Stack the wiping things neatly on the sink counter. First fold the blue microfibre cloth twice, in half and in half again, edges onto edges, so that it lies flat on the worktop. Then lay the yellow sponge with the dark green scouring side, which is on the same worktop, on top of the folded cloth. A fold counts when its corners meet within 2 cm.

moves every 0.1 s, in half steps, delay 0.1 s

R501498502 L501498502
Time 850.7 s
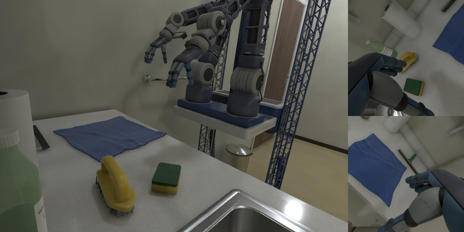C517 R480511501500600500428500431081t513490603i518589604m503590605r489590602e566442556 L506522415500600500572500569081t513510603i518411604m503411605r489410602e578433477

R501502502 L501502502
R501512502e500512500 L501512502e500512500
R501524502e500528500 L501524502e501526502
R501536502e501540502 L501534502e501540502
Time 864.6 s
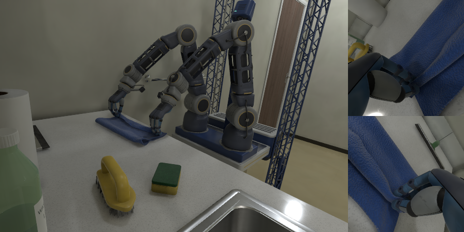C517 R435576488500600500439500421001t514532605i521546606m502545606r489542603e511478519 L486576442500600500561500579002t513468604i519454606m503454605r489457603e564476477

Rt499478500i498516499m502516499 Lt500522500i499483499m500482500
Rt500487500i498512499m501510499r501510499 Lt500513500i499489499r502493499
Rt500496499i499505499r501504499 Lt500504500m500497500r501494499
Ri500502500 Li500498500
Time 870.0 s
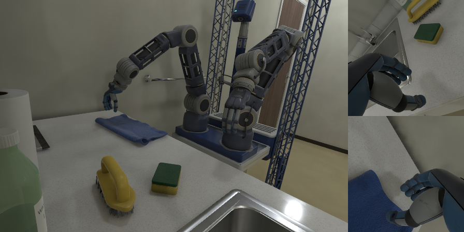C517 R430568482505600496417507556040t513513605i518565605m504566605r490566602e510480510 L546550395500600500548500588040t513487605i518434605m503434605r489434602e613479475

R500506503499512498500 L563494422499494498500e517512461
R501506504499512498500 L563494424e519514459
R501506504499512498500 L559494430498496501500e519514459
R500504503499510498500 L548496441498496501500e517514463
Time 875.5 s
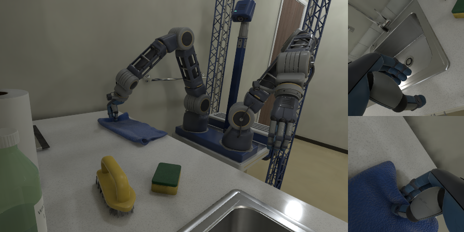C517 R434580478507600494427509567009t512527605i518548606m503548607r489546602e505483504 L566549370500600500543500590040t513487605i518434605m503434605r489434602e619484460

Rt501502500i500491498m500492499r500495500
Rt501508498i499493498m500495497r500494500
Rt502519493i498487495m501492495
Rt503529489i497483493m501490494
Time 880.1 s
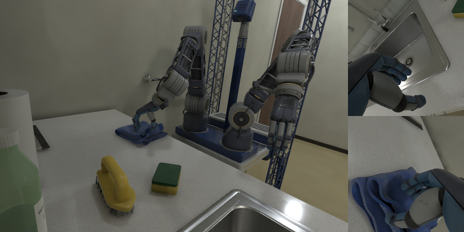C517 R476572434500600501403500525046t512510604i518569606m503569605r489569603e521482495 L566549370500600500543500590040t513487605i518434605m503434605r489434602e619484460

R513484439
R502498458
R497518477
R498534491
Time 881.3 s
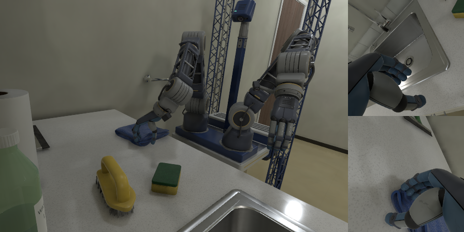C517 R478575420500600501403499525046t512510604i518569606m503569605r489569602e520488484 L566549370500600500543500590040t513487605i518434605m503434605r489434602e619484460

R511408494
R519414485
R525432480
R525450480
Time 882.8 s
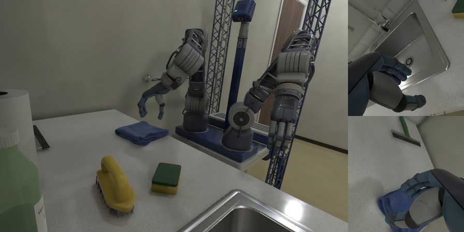C517 R483551415500600501403500525046t512510604i518569606m503569606r489569602e522485488 L566549370500600500543500590040t513487605i518434605m503434605r489434602e619484460

hold
R508500484t500493500i500507500m500507500r500508500
R517502461500498500500t500484500i500518499m500519499r500519500
R528504436500496500500t500482499m500520499r500516500
R536504420500494500500t500486498
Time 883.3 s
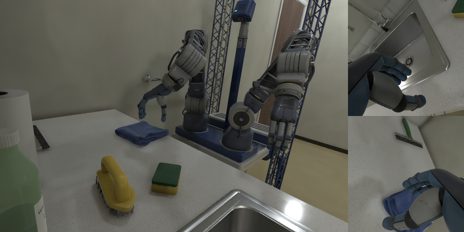C517 R486551409500600501403500524069t512499605i518581606m503581606r489582603e522487485 L566549370500600500543500590040t513487605i518434605m503434605r489434602e619484460

R540504409498492501500i500505499m500505500r500506499
R540506406498492501500
R540510406500494500500
R537518409499494498500
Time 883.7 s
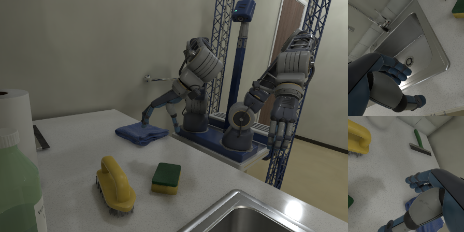C517 R494553389500600501402499519081t512490603i518589604m503590605r489590602e524497470 L566548370500600500543500590040t513487605i518434605m503434605r489434602e619484460

R533530420497494500500
R527540435498496501500
R521540453500496500500
R515532468
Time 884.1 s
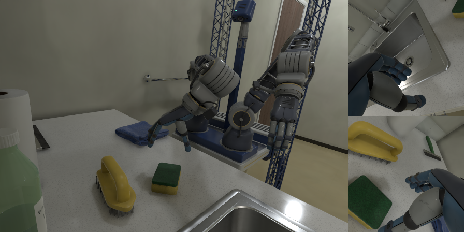C517 R500560373500600501401500516081t512489603i518589604m503590605r489590602e528516454 L566549369500600500543500590040t513487605i518434605m503434605r489434602e619484460

R506516485
hold
R501498502498500501500
hold
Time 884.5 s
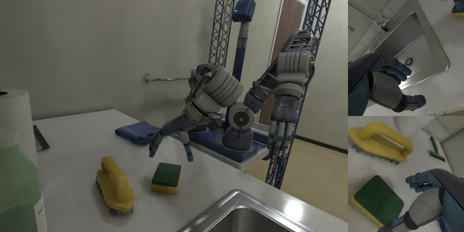C517 R502564370500600501401500515081t512489603i518589604m503590605r489590602e529523449 L566549369500600500543500590040t513487605i518434605m503434605r489434602e619484460

hold
hold
hold
hold
hold
hold
hold
hold
R500498503
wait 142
R494514492
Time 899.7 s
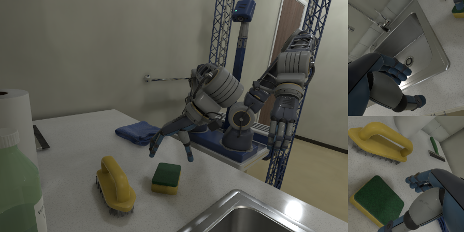C517 R502564369500600500401500515081t512489603i518589604m503590605r489590602e530523449 L566549369500600500543500590040t513487605i518434605m503434605r489434602e619484460

R489530483500498500500
R491546489
R498552497
R498546501
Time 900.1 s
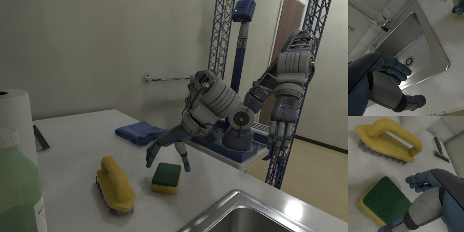C517 R500571367500600500401500514081t512489603i518589604m503590605r489590602e529528447 L566549369500600500543500590040t513487605i518434605m503434605r489434602e619484460

R501536502
R500518503
hold
hold
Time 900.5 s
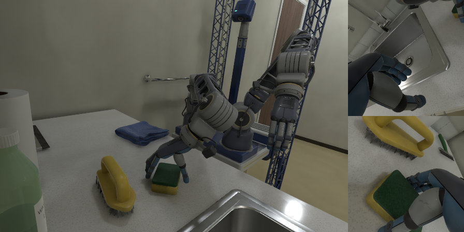C517 R500578367500600500401500514081t512489603i518589604m503590605r489590602e528528447 L566549369500600500543500590040t513487605i518434605m503434605r489434602e619484460

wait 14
Rt500502501i500498501m500499500r500498500
Rt500517502i500485501m500488500r500488500
Ri500486501r500488500
Ri500489500m500488500r500488500
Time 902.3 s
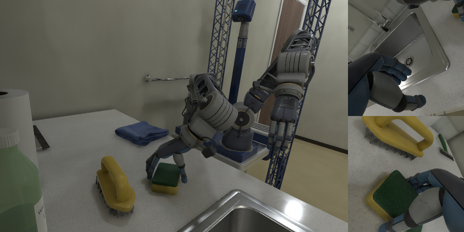C517 R500578367500600500401500514070t512498605i518579606m503583605r489583602e528528447 L566549369500600500543500590040t513487605i518434605m503434605r489434602e619484460

Rt500508500i500491500m500488500r500488500
Rt500503500i500495500m500495500r500495500
Rt500503500i500496500m500495500r500495500
Rt500499500i500496500m500496500r500496500
Rt500503500i500499500m500498500r500495500
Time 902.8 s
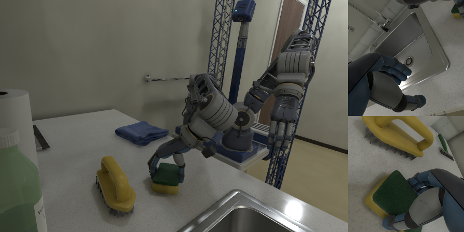C517 R500578367500600500401500514056t513503605i518572606m503573605r489572602e528528447 L566549369500600500543500590040t513487605i518434605m503434605r489434602e619484460

Rt500509500i500496500m500498499
Rt500514500i500495500m500498499
R501486507500502500500m500497500r500497500
R497466515500504500500t500512500i500494500m500496500r500496500
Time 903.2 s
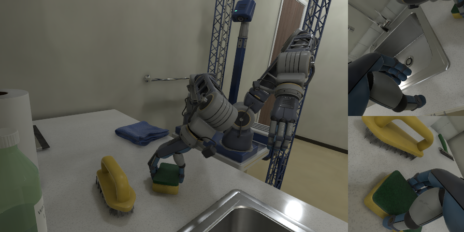C517 R500578367500600500401500514052t513505605i518570606m503571605r489569602e528528447 L566549369500600500543500590040t513487605i518434605m503434605r489434602e619484460

R491444530500506500500t500511499i500494499m500495500r500495500
R485428548500508500500i500493499r501495500e482434538
R478434569500514500500t500511499i500493499m500495499r501495500
R471454585500520500500m500495499r500494500
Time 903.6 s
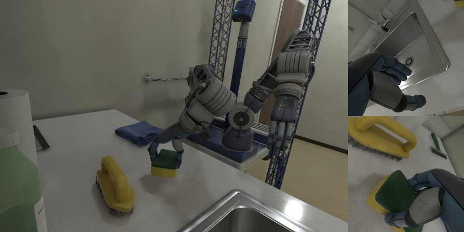C517 R498568373500600500402500518044t513510605i518567605m503568605r489567602e527519452 L566549369500600500543500590040t513487605i518434605m503434605r489434602e619484460

R468472597500524500500t500507500i500495500
R466482601500524500500t500505499i500497500r500495499
R467486603500522500500t499504499
R466488604500522500500t499503500i500498500m500498500
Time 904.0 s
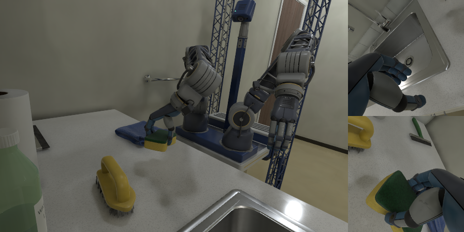C517 R491561392500600500406500533043t513510605i518565605m503565605r489563603e523501466 L566549370500600500543500590040t513487605i518434605m503434605r489434602e619484460

R466488601500522500500
R466488601502522499500t499504500i500499500r500497500
R466488604502522499500m501499500
R467488603500520500500t500507500i500498500
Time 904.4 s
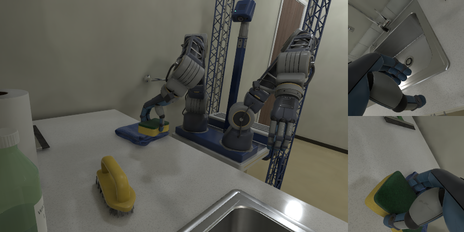C517 R484559413500600500412500548047t513506605i518566606m503565605r489562602e521490480 L566549370500600500543500590040t513487605i518434605m503434605r489434602e619484460

R467492600500522500500t500508500i500497500m500498500
R468502597502522499500t500510500i500496500
R471522585502520499500
R478540566501512502500
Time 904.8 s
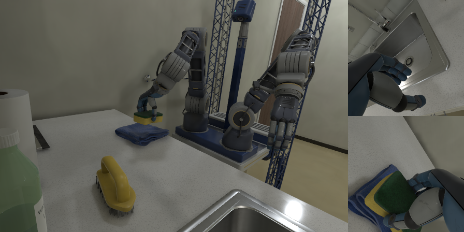C517 R477558435500600500421500562046t513507605i518566606m503565605r489562603e522483493 L566549370500600500543500590040t513487605i518434605m503434605r489434602e619484460

R486550547501506502500t499507499i500498499
R491548533500504500500t499505500
R493540523500504500500
R497530518t499504500i500498500m500499500
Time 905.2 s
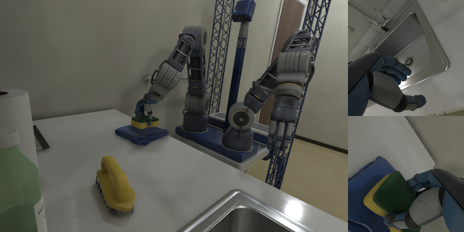C517 R473568445500600500425500566045t513507605i518566605m503565605r489562603e521482496 L566549370500600500543500590040t513487605i518434605m503434605r489434602e619484460

R499518511500502500500
R499506506t500509499i500497500m500498499
Rt500510499i500496499
Rt500510500i500496500
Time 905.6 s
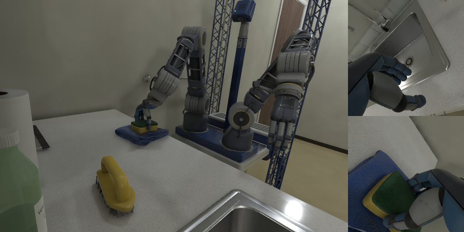C517 R472572448500600500426500568047t513506605i518566605m503565606r489562603e520482495 L566549370500600500543500590040t513487605i518434605m503434605r489434602e619484460

Rt499507500i500497500
Rt499506500
Rt499504500i499500500m501501500r501500500
Rt499496501i500508501m501509501r500510501
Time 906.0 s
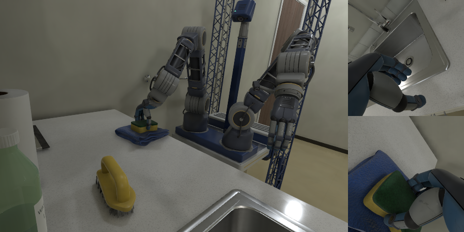C517 R472572448500600500426500568045t513508605i518566605m503565605r489562603e520482495 L566549370500600500543500590040t513487605i518434605m503434605r489434602e619484460

Rt499489500i500516500m500517500r500518500
Rt500489500m500516500r500515500
Rt500491499i500511499m500512499r500515498
Rt500496500m500505500r500508499
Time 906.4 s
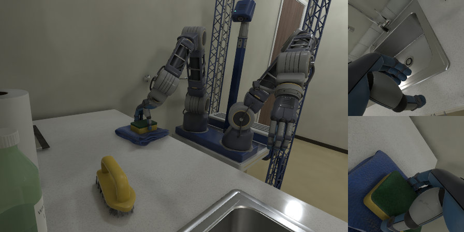C517 R472572448500600500426500568070t513497605i518580606m503580606r489578603e520482495 L566549370500600500543500590040t513487605i518434605m503434605r489434602e619484460

Ri500502500r500504499
hold
R500486503t500501500
R500466503
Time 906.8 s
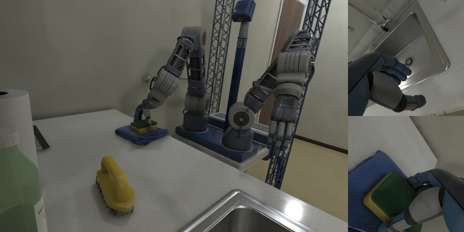C517 R472572448500600500426500568079t513494605i518585605m503585606r489585602e520482495 L566549370500600500543500590040t513487605i518434605m503434605r489434602e619484460

R494444505
R487424510
R469422525
R447434540
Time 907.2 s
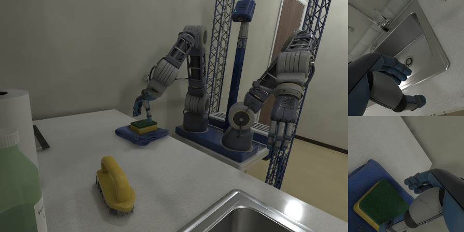C517 R471562448500600500427500568078t513494604i518584606m503585606r489585602e522480500 L566549370500600500543500590040t513487605i518434605m503434605r489434602e619484460

R432448549
R427456553
R429458552
R430462551
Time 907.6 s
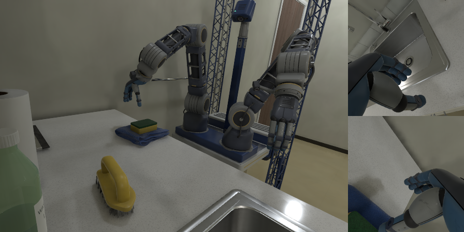C517 R457550458500600500426500568078t513494604i518584606m503585606r489585602e521478506 L566549370500600500543500590040t513487605i518434605m503434605r489434602e619484460

R440468543
R453474535
R472484522
R489492512
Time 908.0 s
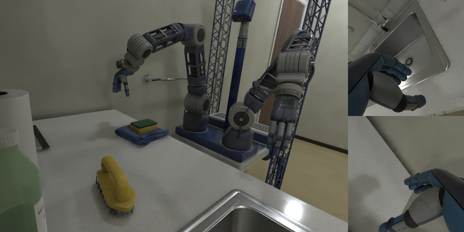C517 R444543466500600500426500568078t513494604i518584606m503585606r489585602e519478509 L566549370500600500543500590040t513487605i518434605m503434605r489434602e619484460

hold
hold
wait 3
R503500500
hold
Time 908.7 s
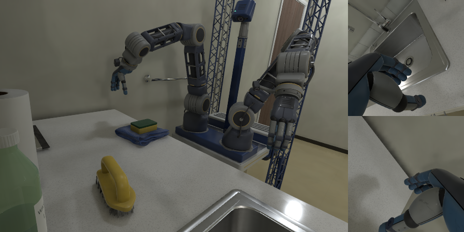C517 R443542468500600500426500568078t513494604i518584606m503585606r489585602e519478509 L566548370500600500543500590040t513487605i518434605m503434605r489434602e619484460

R503498500
hold
hold
hold
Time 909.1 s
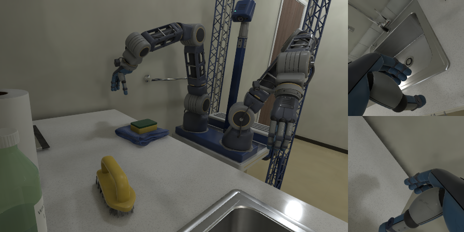C517 R443542467500600500426500568078t513494604i518584606m503585606r489585602e519478509 L566548370500600500543500590040t513487605i518434605m503434605r489434602e619484460

hold
hold
hold
hold
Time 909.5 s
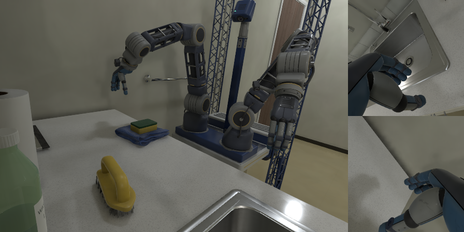C517 R443542467500600500426500568078t513494604i518584606m503585606r489585602e519478509 L566548370500600500543500590040t513487605i518434605m503434605r489434602e619484460

hold
hold
hold
hold
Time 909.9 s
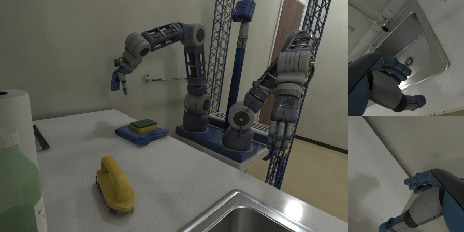C517 R443542467500600500426500568078t513494604i518584606m503585606r489585602e519478509 L566548370500600500543500590040t513487605i518434605m503434605r489434602e619484460

done
